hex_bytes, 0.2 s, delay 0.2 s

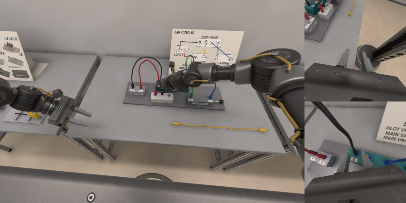R 59 570 554, -32 68 66, 91 2 42, 35. L -280 502 265, 77 64 -6, -7 0 -100, 34. Base. Head 5 54. Camera 655, 0 81 58, 100 0 0

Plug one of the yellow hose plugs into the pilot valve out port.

8097F26B082179F924AF7800800800800800800AFE800800800800800
